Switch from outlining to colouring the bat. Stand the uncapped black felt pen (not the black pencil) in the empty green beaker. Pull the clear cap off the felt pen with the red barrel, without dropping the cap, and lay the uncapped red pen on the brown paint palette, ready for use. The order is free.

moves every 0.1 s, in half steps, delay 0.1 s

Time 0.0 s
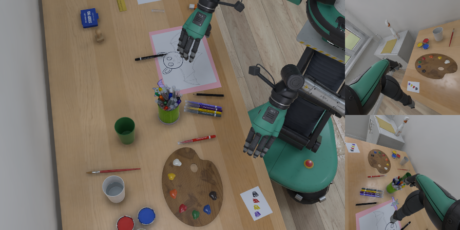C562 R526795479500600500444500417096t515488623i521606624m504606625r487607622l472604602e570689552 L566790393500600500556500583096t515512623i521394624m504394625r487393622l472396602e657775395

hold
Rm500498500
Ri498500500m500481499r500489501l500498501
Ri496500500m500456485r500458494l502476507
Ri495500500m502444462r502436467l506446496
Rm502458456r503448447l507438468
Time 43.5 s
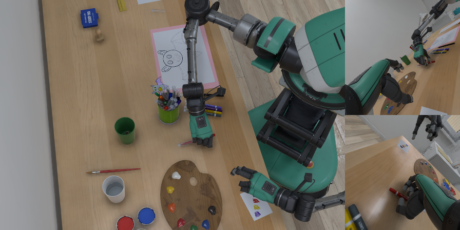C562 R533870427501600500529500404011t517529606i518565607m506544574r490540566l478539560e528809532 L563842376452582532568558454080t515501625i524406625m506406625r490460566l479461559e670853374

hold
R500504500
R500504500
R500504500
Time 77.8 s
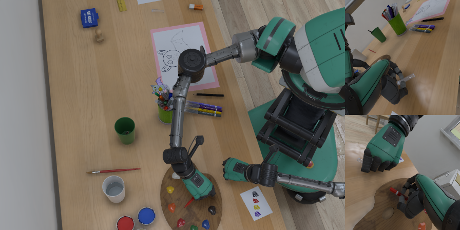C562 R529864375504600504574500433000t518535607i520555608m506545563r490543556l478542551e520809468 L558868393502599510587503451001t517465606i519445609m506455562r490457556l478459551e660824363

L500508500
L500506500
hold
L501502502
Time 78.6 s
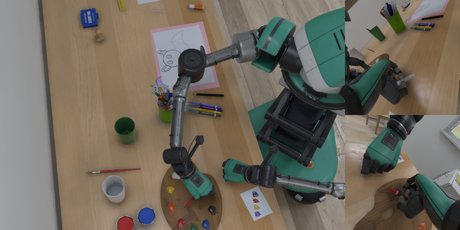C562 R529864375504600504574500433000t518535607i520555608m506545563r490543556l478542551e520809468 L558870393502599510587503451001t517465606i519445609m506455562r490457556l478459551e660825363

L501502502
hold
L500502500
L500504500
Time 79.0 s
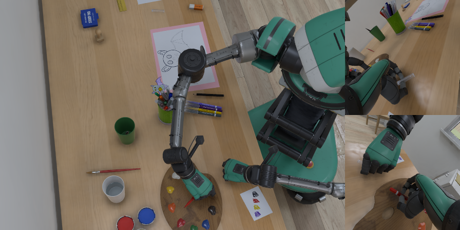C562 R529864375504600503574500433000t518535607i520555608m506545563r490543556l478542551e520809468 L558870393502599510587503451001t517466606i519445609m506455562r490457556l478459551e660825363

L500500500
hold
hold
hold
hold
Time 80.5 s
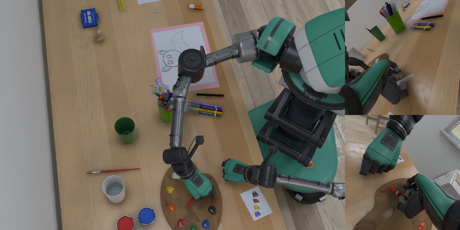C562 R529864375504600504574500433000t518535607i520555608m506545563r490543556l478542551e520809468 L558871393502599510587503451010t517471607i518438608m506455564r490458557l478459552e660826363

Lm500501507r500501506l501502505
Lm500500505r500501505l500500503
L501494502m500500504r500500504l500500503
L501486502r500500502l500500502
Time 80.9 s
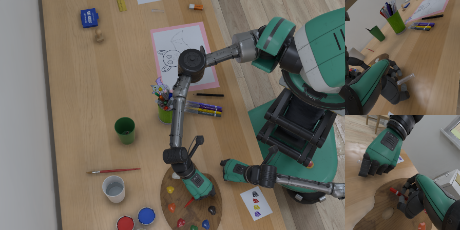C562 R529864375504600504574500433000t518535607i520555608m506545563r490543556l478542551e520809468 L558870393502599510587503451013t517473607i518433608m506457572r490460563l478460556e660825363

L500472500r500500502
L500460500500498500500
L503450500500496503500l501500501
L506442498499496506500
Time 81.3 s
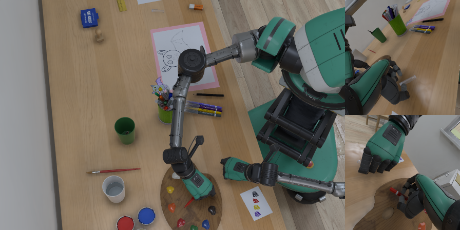C562 R529864375504600504574500433000t518535607i520555608m506545563r490543556l478542551e520809468 L558864393502599510588503452013t517473607i518433608m506457574r490460565l478461558e660823362

L513442494501494507500
L521444491500492510500t500501500i500498500l500500501
L528448488502492512500e546482487
L533448484500492510500t499503500i499497500
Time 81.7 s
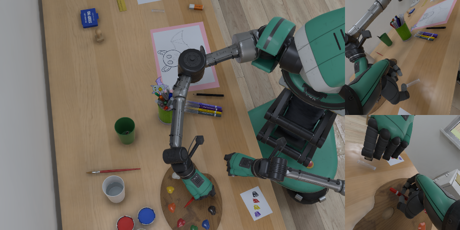C562 R529864375504600504574500433000t518535607i520555608m506545563r490543556l478542551e520809468 L561852392495599510589509456014t517474607i517432608m506457574r490460566l479461559e667819360

L538452480500492510500t499503500i499497500
L542458479500494510500
L545460479502494509500t500504500i500496500
L547464478501494507500
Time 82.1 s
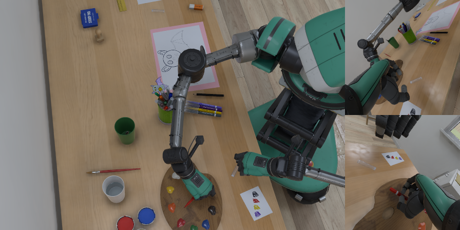C562 R529864375504600504574500433000t518535607i520555608m506545563r490543556l478542551e520809468 L569843388486599509591516461019t516477607i517429608m506457574r490460566l479461560e679817358

L548468477501494507500t499505500i499495500
L551472477501494507500t500503500i500498500
L551474477501494507500t499505501i499495501e563490506
L548476477501494507500t500503500i500497500
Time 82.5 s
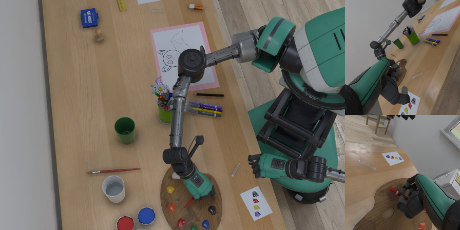C562 R529864375504600504574500433000t518535607i520555608m506545563r490543556l478542551e520809468 L579836383480598509591522466026t516482607i516425608m506457574r490460566l479461560e692816359

L542480479501496504500t499505504i499494504
L535484483501496504500t500501500i500499500
L524490488t499506508i499495508
L515494493
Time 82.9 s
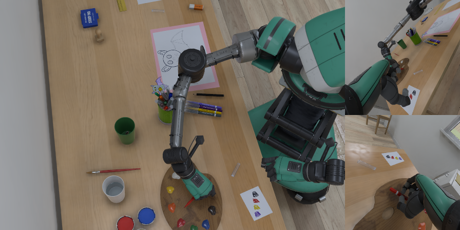C562 R529864375504600504574500433000t518535607i520555608m506545563r490543556l478542551e520809468 L587832379476597508591526469032t516486609i516420610m506457574r490460566l479461560e701815360

L507498499
Li500499501
hold
hold
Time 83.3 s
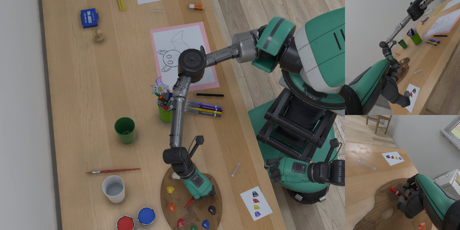C562 R529864375504600504574500433000t518535607i520555608m506545563r490543556l478542551e520809468 L588832378476597509591526469039t515490616i515416617m506457574r490460566l479461560e702815361

R500500500
R500504500
R500508500
R501510502
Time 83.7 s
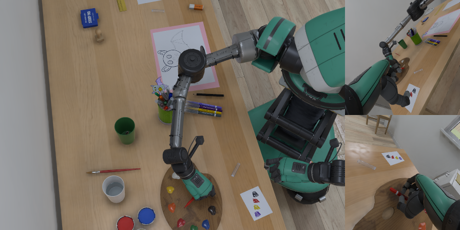C562 R529865375504600504574500433000t518535607i520555608m506545563r490543556l478542551e521809468 L588832378476597509592526469039t515490616i515416617m506457574r490460566l479461560e702815361

R501510502
R498510501
R498510501
R501510502
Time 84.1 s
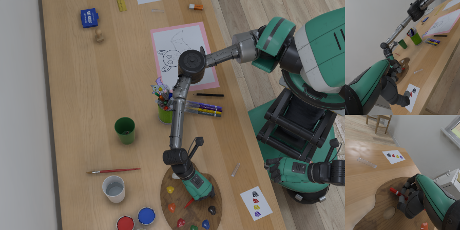C562 R528867375504600503574500433000t518535607i520555608m506545563r490543556l478542551e521810468 L588832378476597509592526469039t515490616i515416617m506457574r490460566l479461560e702815361

R503508500
R501506502
hold
R500502500
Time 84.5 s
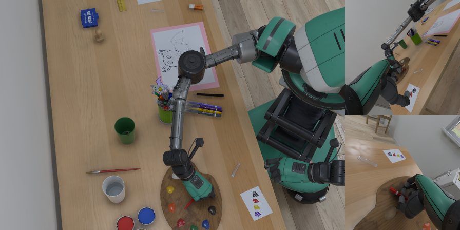C562 R529869375504600504574500433000t518535607i520555608m506545563r490543556l478542551e521811468 L588832378476597509591526469039t515490616i515416617m506457574r490460566l479461560e702815361

R500502500
R500502500
R500502500
hold
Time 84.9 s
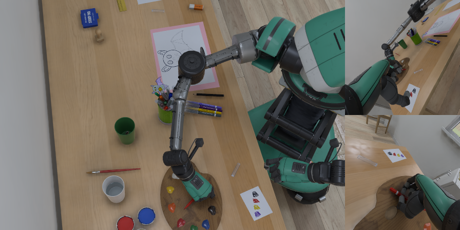C562 R529869375504600504574500433000t518535607i520554608m506545563r490543556l478542551e521811468 L588832378476597509591526469039t515490616i515416617m506457574r490460566l479461560e702815361

R501502502
hold
R500502500
hold
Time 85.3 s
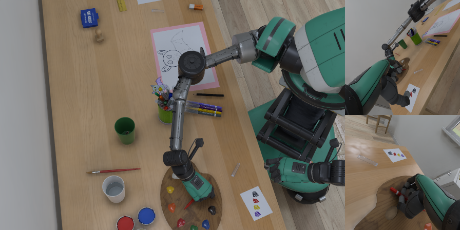C562 R529870375504600504574500433000t518535607i520554608m506545563r490543556l478542551e521811468 L588832378476597509591526469039t515490616i515416617m506457574r490460566l479461560e702815361

R500502500
hold
R500500500
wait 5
Rt502506497i501495497
Rt501502499i500498499
Rt500499500i500501500
hold
R498500501t500498500i500502500
Rt500497500i500503500
Rt500494500i499507500m500500501r500499501l500500501
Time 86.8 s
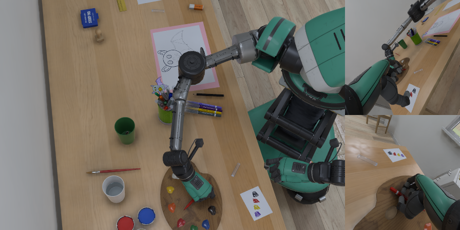C562 R528870375504600504574500433003t519533607i520557608m506545563r490543556l478542551e521811468 L588832378476597509592526469039t515490616i515416617m506457574r490460566l479461560e702815361

Rt499493501i498510500m500499505r500498503l500499503
Rt499497500i498507500m500500506r500497504
Rt499499499m500500506r500498506l501498506
Rm500500506r500500504l500499504
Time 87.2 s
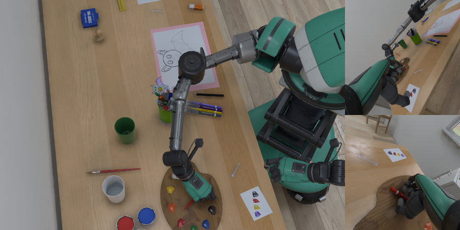C562 R528870375504600504574500433012t518528607i518565608m506545569r490540560l478540555e521811468 L588832378476597509591526469039t515490616i515416617m506457574r490460566l479461560e702815361

R501494502m500499505r500500503l500500503
R501486502r500500502l500500502
R500474500i500500499r500500502
R502462499m500500501r500500502
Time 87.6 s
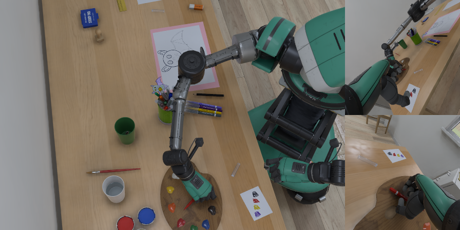C562 R528867375504600503574500433012t517528606i518566608m506544573r490540564l478539558e520811469 L588832378476597509591526469039t515490616i515416617m506457574r490460566l479461560e702815361

R500450500500502500500r500500502l501500501
R500440503500506500500
R499434508498510501500
R501436514498514501500t500498500i500502500e492468529
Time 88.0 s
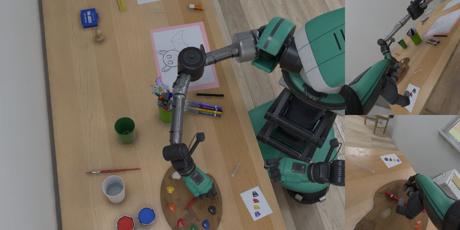C562 R528855376503600503572500430012t517528606i518566607m506544574r490540566l479539559e520806471 L588832378476597509591526469039t515490616i515416617m506457574r490460566l479461560e702815361

R502438524500516503500
R502440532500514503500i500502500
R501444540498514501500t499496500i499504500
R500448541500514500500t499498500i499502500
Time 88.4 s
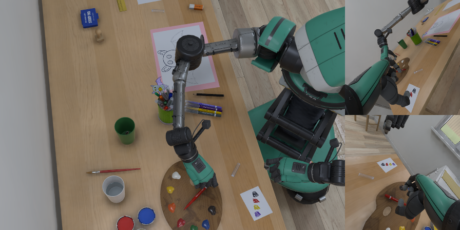C562 R529843382502600501564500423016t517526606i517568607m506544574r490540566l479539559e518801480 L588832378476597509591526469039t515490616i515416617m506457574r490460566l479461560e702815361

R501452546500514500500t499494500i499506500
R502454550500512500500t500498500i500502500
R501456556498512501500t499493500i499506500
R502460557500512500500t500498500i500502500
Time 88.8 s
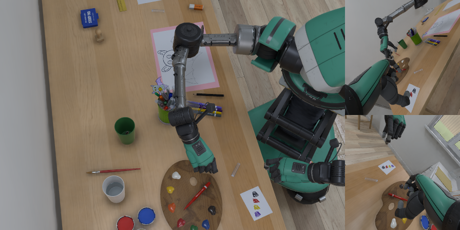C562 R529833392501600500556500417023t517521606i517573608m506544574r490540566l479539559e517799492 L588832378476597509591526469039t515490616i515416617m506457574r490460566l479461560e702815361

R501464558500512500500t499493503i499507503e503490559
R499468560501510502500t500498500i500502500
R500470561501510502500t499493506i499507506
R500472561500510500500t499498501i499502500
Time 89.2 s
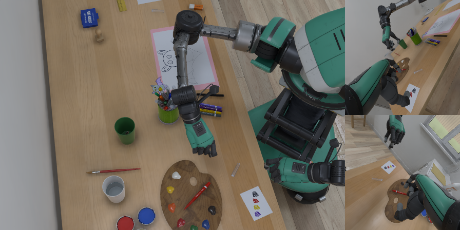C562 R529827404500600500549500413031t516515608i516579610m506544574r490540566l479539559e518798505 L588832378476597509591526469039t515490616i515416617m506457574r490460566l479461560e702815361

R500478554500508500500t499493508i499507508
R499482544500506500500t500497504i500502503
R500488528500504500500t500494508i500507511
R499492518t500495509i500502508
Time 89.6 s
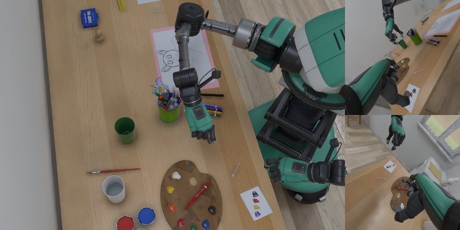C562 R528823414500600499544499410040t515509616i515585618m506544574r490540566l479539559e520800514 L588832378476597509591526469039t515490616i515416617m506457574r490460566l479461560e702815361

Ri500503506
Rt500498504i500501502
R500498500
R500498500500502500500t500499500
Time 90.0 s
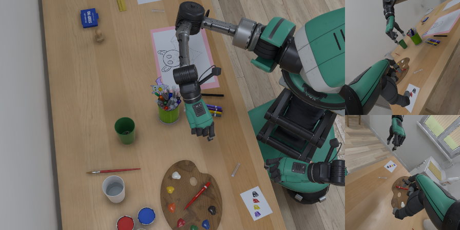C562 R528822415500600500544500410046t515505623i515589624m506544574r490540566l479539559e520800514 L588832378476597509592526469039t515490616i515416617m506457574r490460566l479461560e702815361

hold
hold
hold
hold
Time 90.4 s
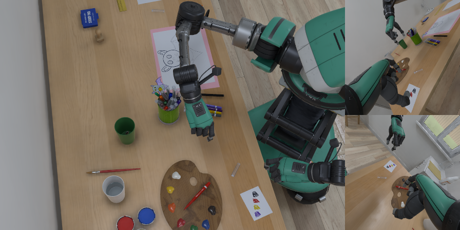C562 R528822415500600499543499410048t515504623i515589624m506544574r490540566l479539559e520800515 L588832378476597509591526469039t515490616i515416617m506457574r490460566l479461560e702815361

hold
R501500502
hold
hold
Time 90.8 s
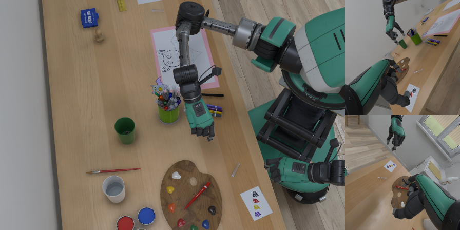C562 R529822415500600499544499410048t515504623i515589624m506544574r490540566l479539559e520800515 L588832378476597509591526469039t515490616i515416617m506457574r490460566l479461560e702815361

hold
hold
hold
hold
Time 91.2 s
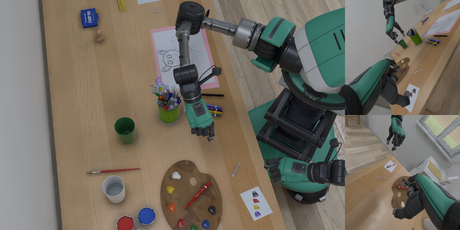C562 R529822415500600499544499410048t515504623i515589624m506544574r490540566l479539559e520800515 L588832378476597509591526469039t515490616i515416617m506457574r490460566l479461560e702815361

done
